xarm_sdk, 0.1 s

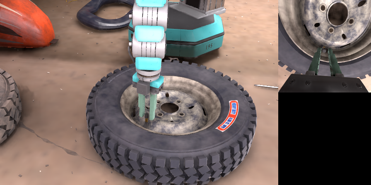R 581 504 122, 0 0 -100, -44 90 0, 23. Camera 1047 1081 714, -50 -66 -57, -80 60 1
arm.set_servo_cartesian([580.8, 503.9, 122.2, -179.8, -0.1, -153.6])
arm.set_gripper_position(240)

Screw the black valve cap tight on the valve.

arm.set_servo_cartesian([580.8, 503.1, 121.1, -180.1, -0.2, -128.2])
